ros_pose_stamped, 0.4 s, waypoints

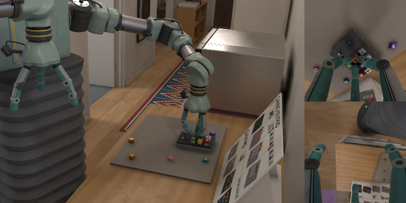R 353 -143 320, 0 0 -100, 0 100 0, 142, tips 0 -82 147, 71 41 147, -71 41 147. L 461 409 60, 2 -1 -100, -17 98 -2, 17, tips 0 17 147, 14 -8 146, -15 -8 146. Base. Camera 1136 -648 690, -59 71 -38, 76 65 4
right_pose: {position: {x: 0.3529, y: -0.1435, z: 0.3197}, orientation: {x: 0.000, y: -1.000, z: 0.001, w: 0.001}}
right_gripper: {position: 0.1421}
right_thumb: {thumb_x: 0.0000, thumb_y: -0.0818, thumb_z: 0.1467}
right_index: {index_x: 0.0707, index_y: 0.0407, index_z: 0.1467}
right_middle: {middle_x: -0.0708, middle_y: 0.0407, middle_z: 0.1467}
left_pose: {position: {x: 0.4613, y: 0.4086, z: 0.0595}, orientation: {x: -0.087, y: 0.996, z: -0.007, w: 0.009}}
left_gripper: {position: 0.0173}
left_thumb: {thumb_x: 0.0000, thumb_y: 0.0168, thumb_z: 0.1468}
left_index: {index_x: 0.0141, index_y: -0.0082, index_z: 0.1460}
left_middle: {middle_x: -0.0145, middle_y: -0.0085, middle_z: 0.1459}
base: {forward: 0.0000, left: 0.0000, turn_left: 0.000}

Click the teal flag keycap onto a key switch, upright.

right_pose: {position: {x: 0.3526, y: -0.1443, z: 0.3192}, orientation: {x: 0.000, y: -1.000, z: 0.001, w: 0.001}}
left_pose: {position: {x: 0.4814, y: 0.3930, z: 0.0745}, orientation: {x: -0.087, y: 0.996, z: -0.002, w: 0.003}}
left_gripper: {position: 0.0275}
left_thumb: {thumb_x: 0.0000, thumb_y: 0.0213, thumb_z: 0.1468}
left_index: {index_x: 0.0192, index_y: -0.0113, index_z: 0.1470}
left_middle: {middle_x: -0.0191, middle_y: -0.0111, middle_z: 0.1470}
base: {forward: 0.0001, left: 0.0002, turn_left: 0.000}
